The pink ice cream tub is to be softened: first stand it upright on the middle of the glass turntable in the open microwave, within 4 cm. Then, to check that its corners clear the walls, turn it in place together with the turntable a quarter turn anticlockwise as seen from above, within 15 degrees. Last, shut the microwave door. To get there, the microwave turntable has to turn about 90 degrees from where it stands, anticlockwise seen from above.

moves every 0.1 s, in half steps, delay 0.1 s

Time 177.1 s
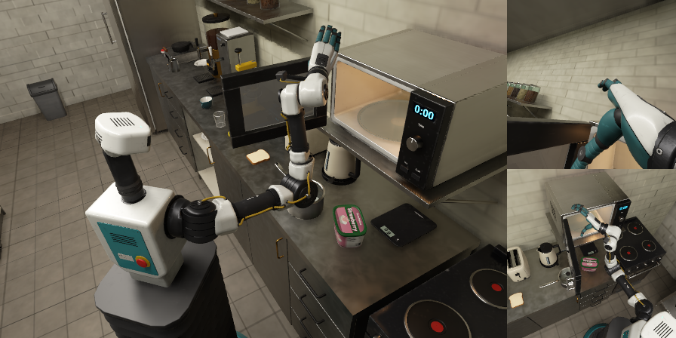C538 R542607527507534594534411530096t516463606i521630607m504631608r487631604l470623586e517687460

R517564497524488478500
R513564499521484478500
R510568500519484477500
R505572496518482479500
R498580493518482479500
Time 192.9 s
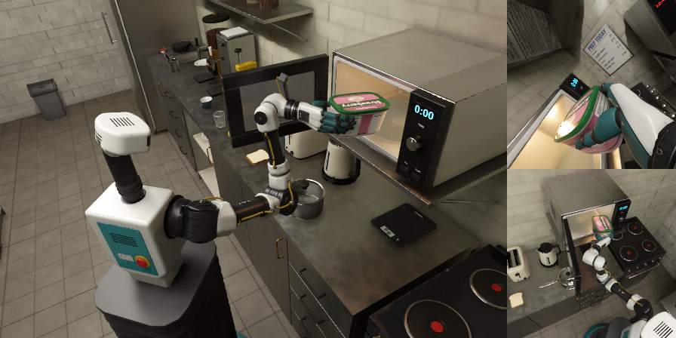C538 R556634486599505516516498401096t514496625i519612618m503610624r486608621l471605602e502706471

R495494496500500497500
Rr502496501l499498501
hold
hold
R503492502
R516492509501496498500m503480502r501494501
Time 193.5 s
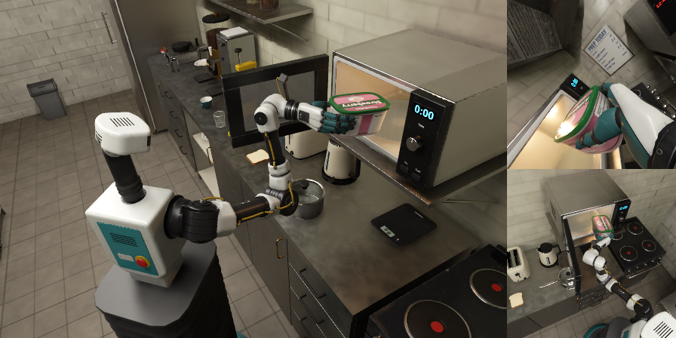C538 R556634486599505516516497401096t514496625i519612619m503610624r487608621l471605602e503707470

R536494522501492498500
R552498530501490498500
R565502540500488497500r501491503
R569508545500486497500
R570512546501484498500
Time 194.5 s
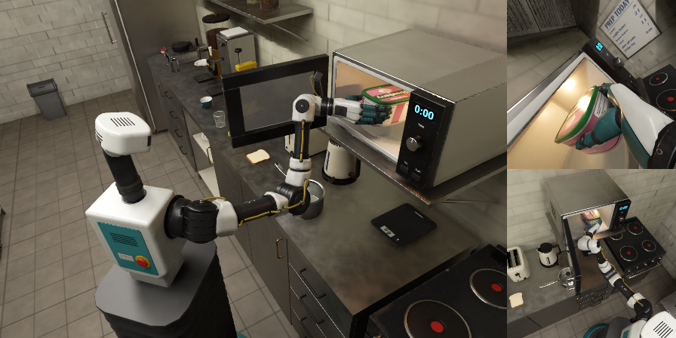C538 R588640506593505536536497407096t514496625i520612619m503609624r487608621l471605602e511699464

R566500548501480498500
R563498546501480498500
R558500542501480498500
R550504537501482498500
R532514524500488500500t501538500r501494502l499497502
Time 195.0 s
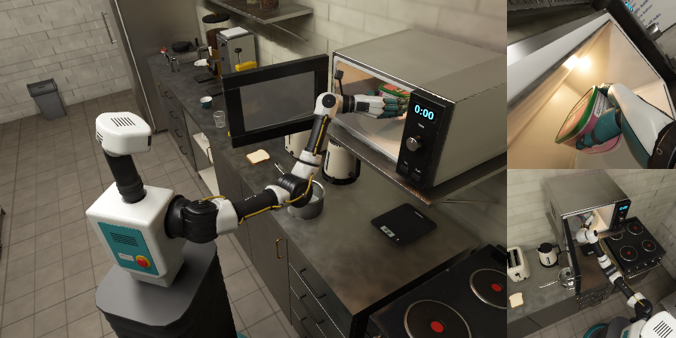C538 R606642519586505551551497414096t513496625i520612619m503609624r487608621l471605602e513691464

R513522509
R499524502498498499500
R492520497
R490516493
R489514492
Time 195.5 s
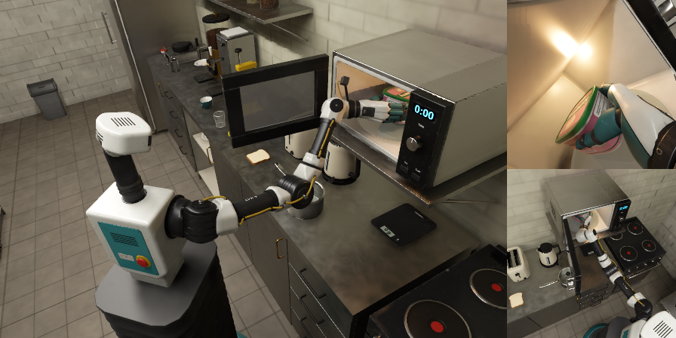C538 R609649522584506554554497416096t513496625i520612619m503610624r487608621l471605602e514692463

R489512492
R489512492500500500500
R490510493
R492506494
hold
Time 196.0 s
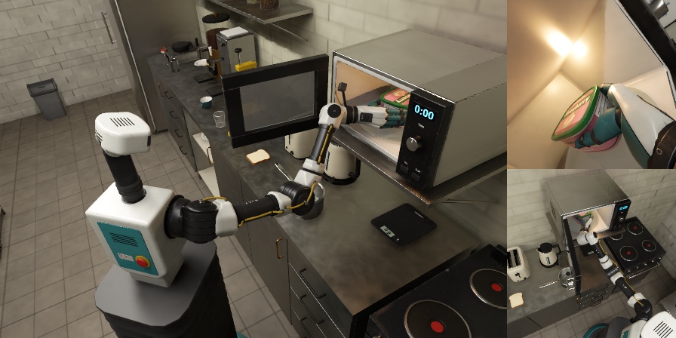C538 R607653520584506554555497416096t515496625i520612618m504610624r487608622l470604603e514696460

hold
Rt498537500i500494502m501479502l501498501
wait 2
R498498496t499519502i500497501m500489502r500497501l501499500
Rt501500500i500501500m500499500r500501500l499500500
Rt500498500i500502499m500502499r500502499l500502499
Rt500497499i500505497m500504497r500504497l499504498
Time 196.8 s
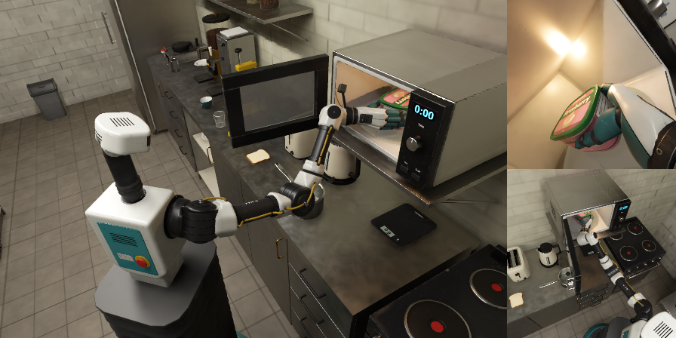C538 R607654520584506554555497416096t515495625i519613618m504610624r487609621l471604603e515697459

Rt501491497i501512491m500508494r500511493l501508494
Rt501475487i501516489m500516487r500519486l498520482
Rt500471481m500513489
Rt500479484i501506496m500511490r500509492l498514486
Rt499491491m500506495r500505495
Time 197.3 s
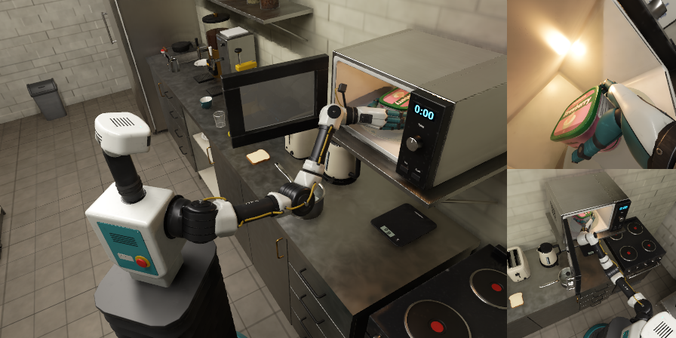C538 R607653520584506554554497416096t516473616i520629608m504625613r487626609l470620590e515696460

hold
hold
hold
R487496491
R474494481499500502500
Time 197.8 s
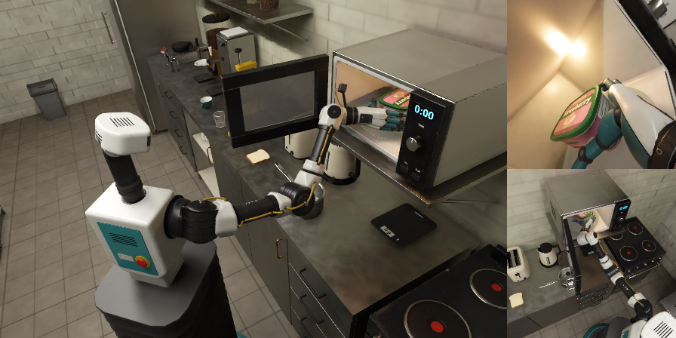C538 R607654520584506554554497416096t515464607i521630607m504630608r487631604l469625583e515696460

R459488468492500501500
R451482459482498501500
R459476465468494504500
R472472477456492505500
R487474491450494503500
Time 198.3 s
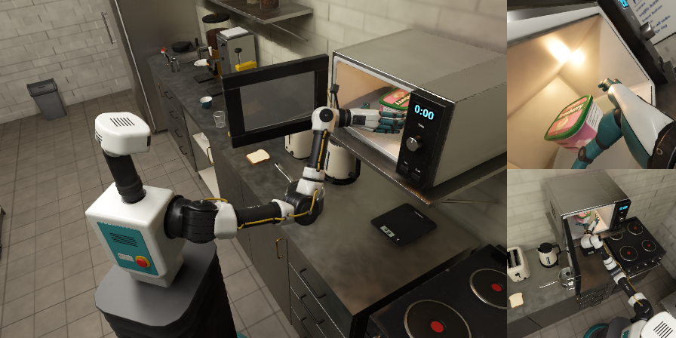C538 R599652513583514554556488418096t515464607i521630607m504630608r487631604l469625583e518700452

R496478499449494502500
R500488507450494501500
R501494508450494501500
R502508511451496499500
R499516512454498496500
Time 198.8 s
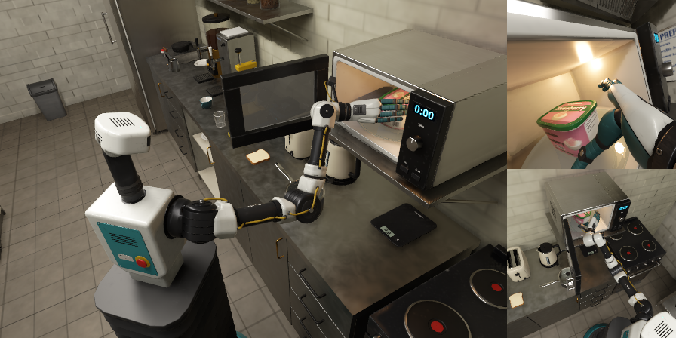C538 R598649513579539547560456433096t515464607i521630607m504630608r487631604l469625583e518697452

R496522512462498495500
R495524511471498496500
R494520508478500496500
R494516505482500497500
R496506499487500498500
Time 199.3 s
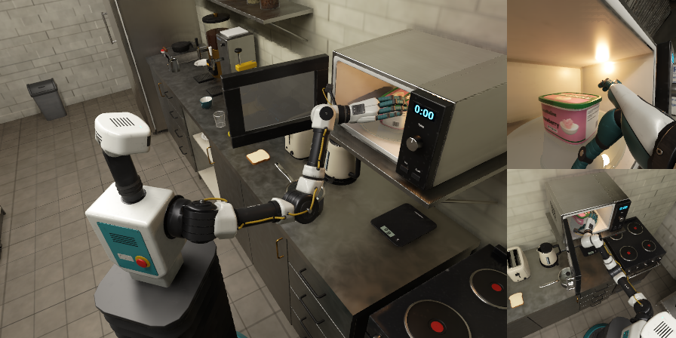C538 R598656515580549534560436451096t515464607i521630607m504630608r487631604l469625583e517699453

R499502492487500501500t499499499
R504498481480502503500t497498498
R510496470472502504500t495498498
R514496463464504506500t494498498
R518496461459504505500t493498498
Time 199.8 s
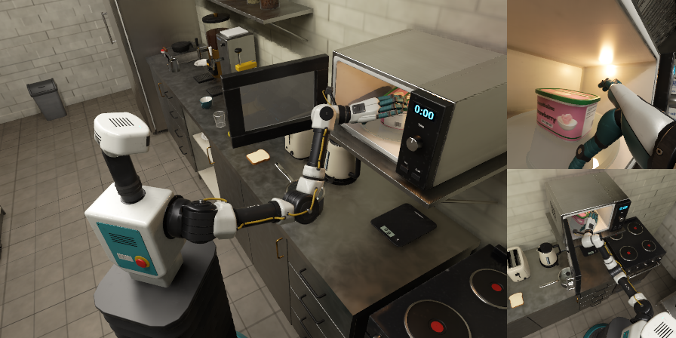C538 R599656512579555525561431461096t519464606i521630607m504630608r487631604l469625583e518698452

R525496462458504504500
R532498464459502502500t493498498
R536498467458500499500
R542498469458500494500
R546498474458498489500
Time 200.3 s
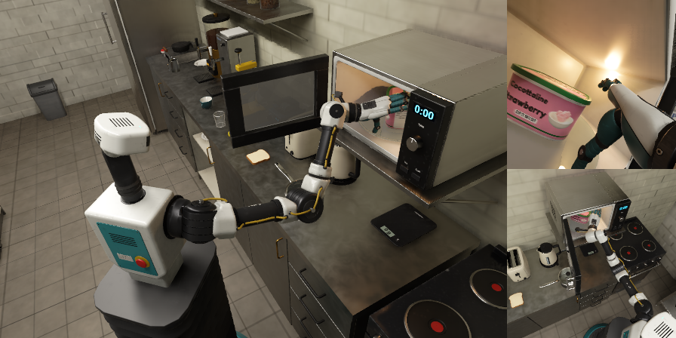C538 R605655503577563505563425482096t515464606i521630607m504630608r487631604l469625583e520694449

R551496478460494483500
R553496484465490480500
R554498487472488477500t499498499
R555498493478488476500
R553500499484486478500t502498500
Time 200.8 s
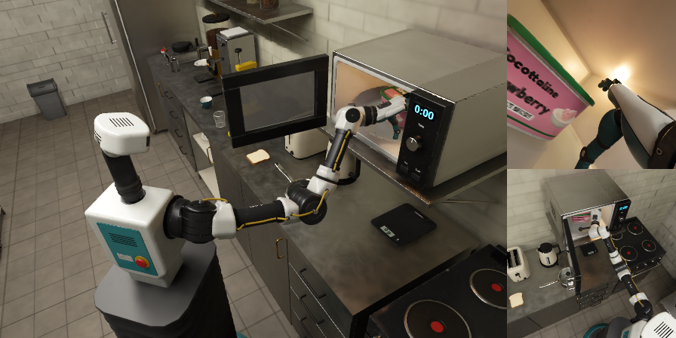C538 R619653498584552488554417513096t511464605i521630607m504630608r487631604l469625583e522691445

R545500503489488485500
R532500504495492489500
R516494505498496493500t504497498
R505482504498498496500t506497497
R499472502498500499500t507497497
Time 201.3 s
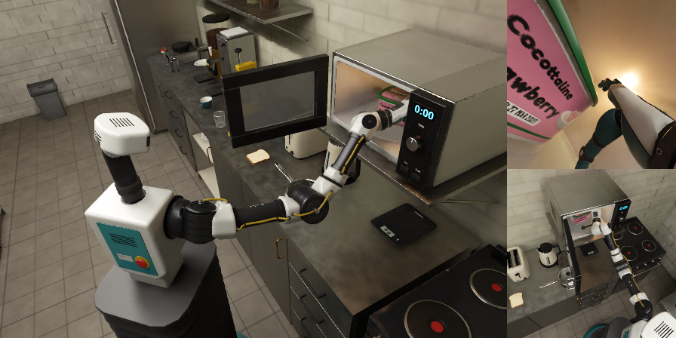C538 R629652498590543490544414525096t509465607i521630607m504630608r487631604l469625583e523689444

R494468501498500499500t501499498
R493478500t500501500
R494488498500500500500t499501501
hold
hold
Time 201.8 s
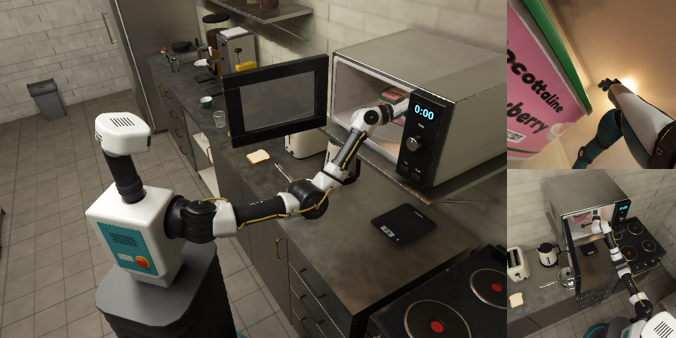C538 R629647499590542490543414527096t515463605i521630607m504630608r487631604l469625583e523686446

R497496498
hold
R494494498
R483494503502498494500
R467492511505494486500
R440492518506486478500
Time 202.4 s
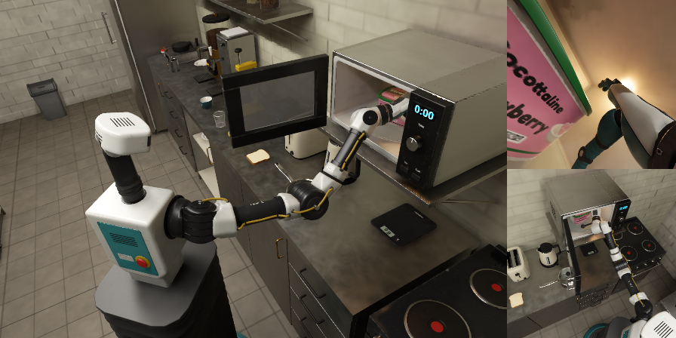C538 R628647499591540491541413527096t515463606i521630607m504630608r487631604l469625583e523686446

R415490525507480470500
R390494529508474466500
R379496530508470466500
R372498530506466465500
R373496529505464466500
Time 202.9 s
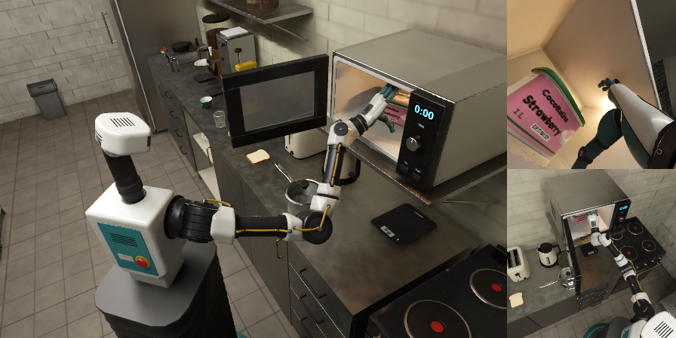C538 R605646507598514512511404526096t515463606i521630607m504631608r487631604l469625583e524698431

R371492527504462468500
R375484525502460470500
R381476527502458470500
R387470529500454470500
R397460529497452473500
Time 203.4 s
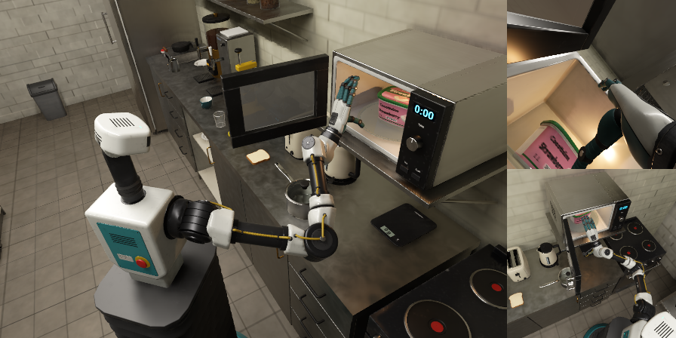C538 R574642515589487545476405521096t515463606i521630607m504631608r487631604l469625583e525696412

R406452528494452474500
R414442526493452475500
R420434526490450476500
R420426521486450478500
R421422517484452478500
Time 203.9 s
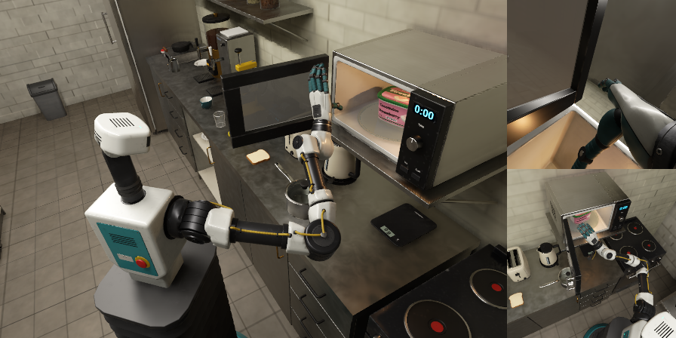C538 R551629523558475578449415510096t515463606i521630607m504631608r487631604l469625583e526687407

R419418510481454479500
R419418506479456482500
R416418503477460484500
R412416502477460484500
R410420501476460482500
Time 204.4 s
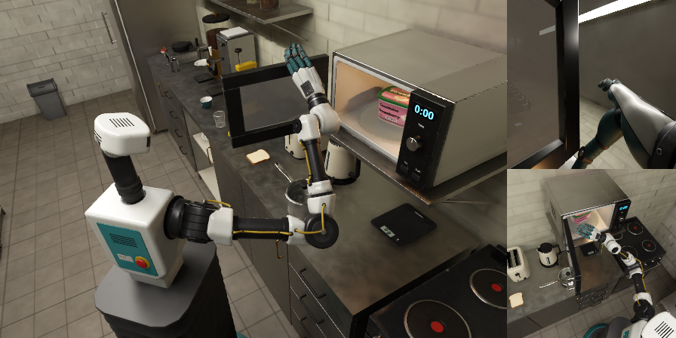C538 R530611525521485597434425503096t515463606i521630607m504631608r487631604l469625583e527690419

R410424498477460481500
R406430496478458479500
R401434497478456479500
R392446505477456481500
R384458517473458483500
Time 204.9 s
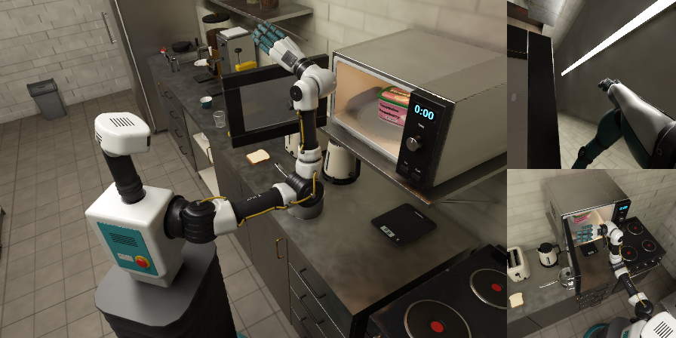C538 R506594525484504599423437490096t515463606i521630607m504631608r487631604l469625583e521681454

R379476533469464488500
R378490542467470491500
R381508544464478496500
R386522541461484499500
R401540527459490502500
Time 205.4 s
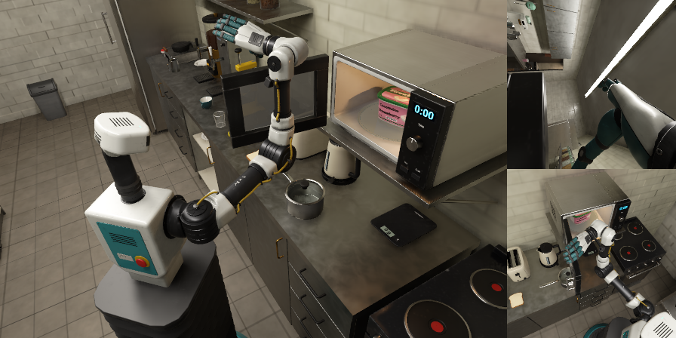C538 R476593535459533585422439486096t515463606i521630607m504631608r487631604l469625583e503665479

R422552512460496501500
R451548496467500501500
R473532490477502501500
R490514490
hold
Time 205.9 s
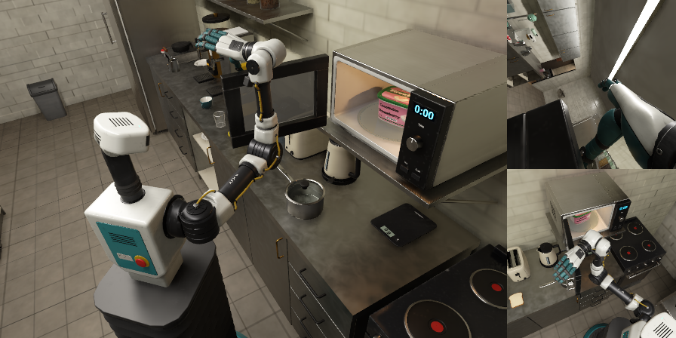C538 R461604536457555572423436502096t515463606i521630607m504631608r487631604l469625583e493668487

hold
hold
R494498498
hold
R496500495496502499500
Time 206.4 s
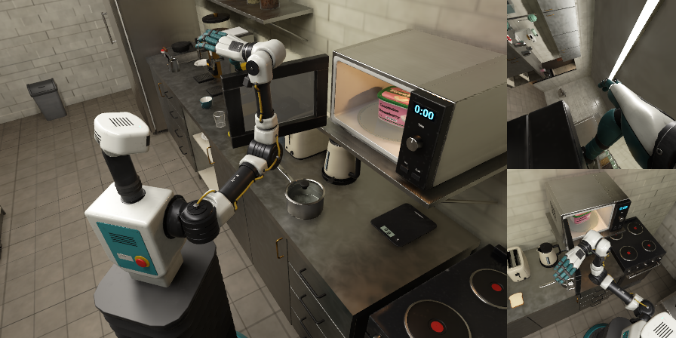C538 R461605536457555572423436502096t515463606i521630607m504631608r487631604l469625583e493669488

R498504489490506500500
R503506472486510499500
R514504451484516498500
R529500427484520498500
R543498407487522498500
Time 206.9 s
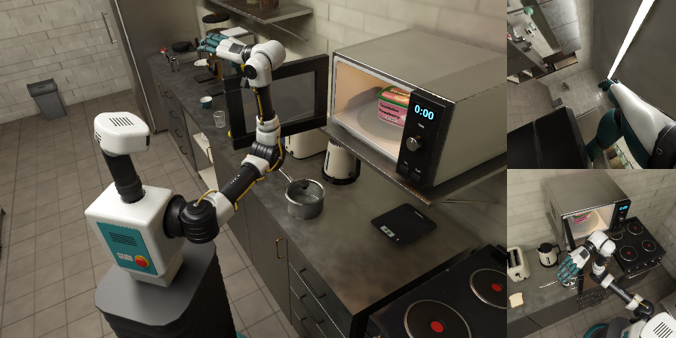C538 R463607531462561569423437513096t514464607i521630607m504631608r487631604l469625583e495669486

R556498402492524497500
R564498406497524498500
R571496413501524498500
R577496422502524497500
R582496431504524498500
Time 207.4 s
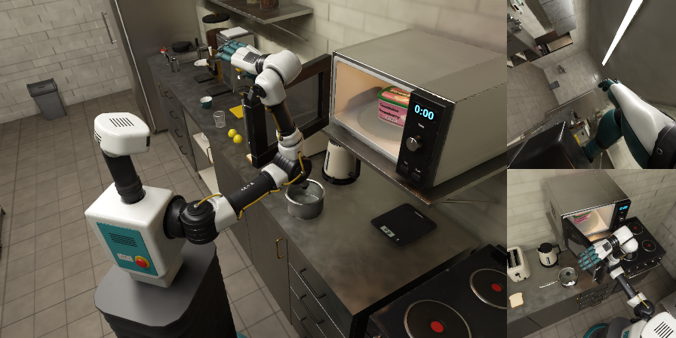C538 R481607506479565573428439533096t515464606i521630607m504631608r487631604l469625583e513668467

R588496438505524496500
R593498444505522496500
R597498449506522495500
R601498457506520495500
R604496467506520495500
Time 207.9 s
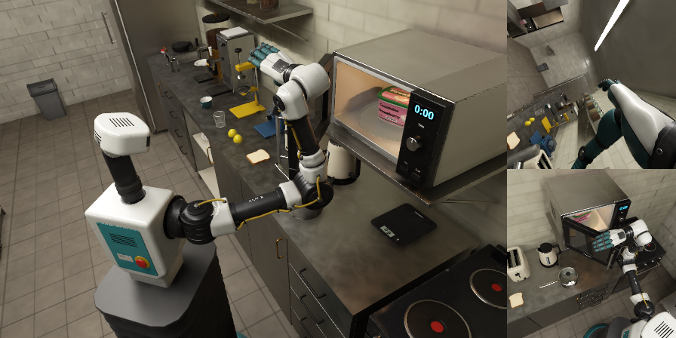C538 R506607492497561579434440544096t515464607i521630607m504631608r487631604l469625583e525669440

R606498476505520494500
R608498485506520492500
R607498492506518492500
R608498497507516490500
R605498505507516490500
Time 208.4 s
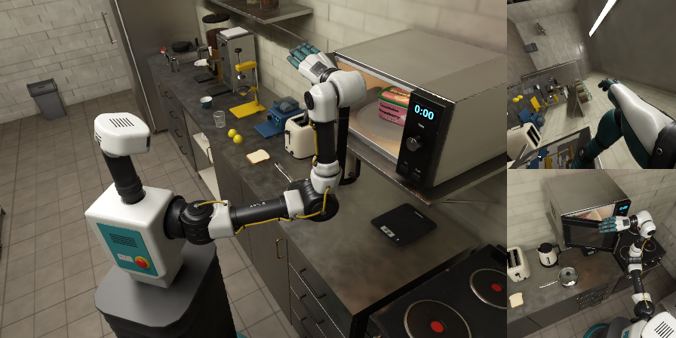C538 R534607486513557582438440551096t515464606i521630607m504631608r487631604l469625583e528669428

R598498512509514491500
R585496515510512493500
R574496517509510491500
R560496516509510491500
R549496518508508493500
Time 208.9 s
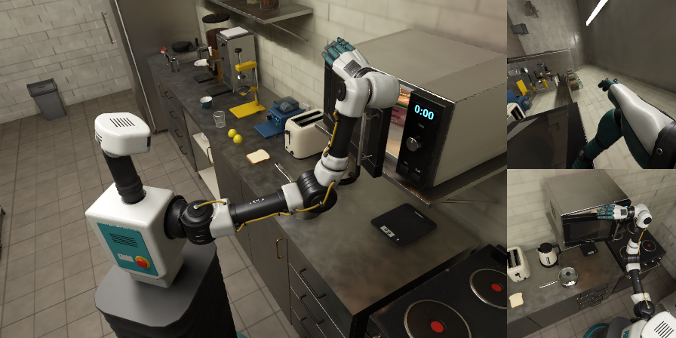C538 R558606489524549584439441552096t515464606i521630607m504631608r487631604l469625583e527665433

R540496517506508495500
R534496515505506496500
R531498512505506496500
R523496512505504496500
R517496510504504498500
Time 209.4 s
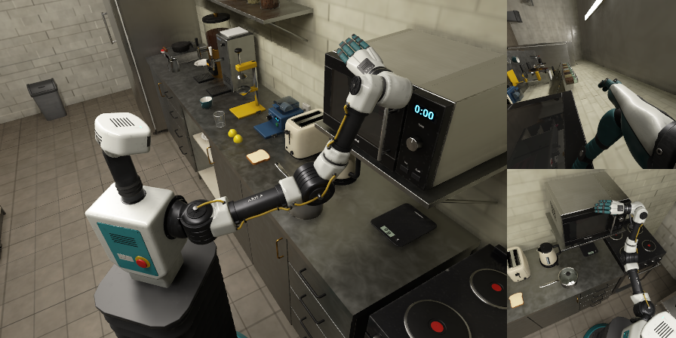C538 R569606493530543585440440552096t515464606i521630607m504631608r487631604l469625583e525662437

R512496507502504497500
R506496505
hold
hold
hold
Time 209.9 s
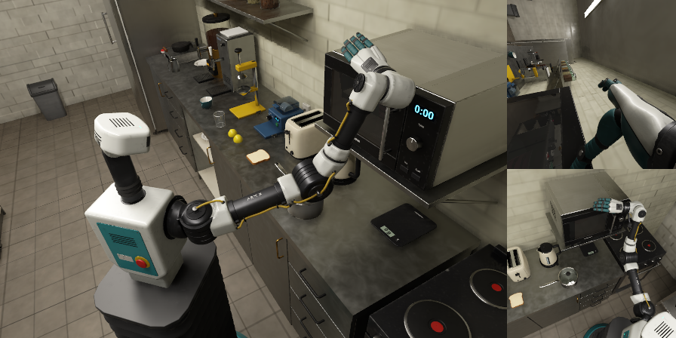C538 R572606494533542585440440553096t517463606i521630607m504631608r487631604l469625583e525660439

R502498501t497500500
R502498504
R502498504t496500500
hold
Rt494501500
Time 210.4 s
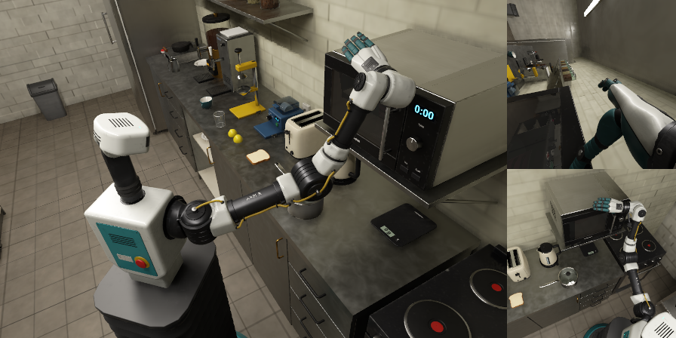C538 R572606494533542585440440553096t518463606i521630607m504631608r487631604l469625583e524660439

hold
Rt493501500
R494500498501498498500t493501500
R483500493t492501500
R460498481
R432498468
R410496457t503499500
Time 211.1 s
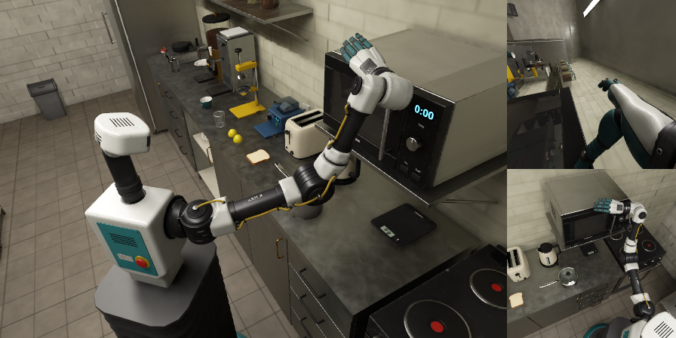C538 R570606493533541585440440553096t511464606i521630607m504631608r487631604l469625583e526664436

R402496451t505499500
R412496458
R437496471
R463496486
R484498498
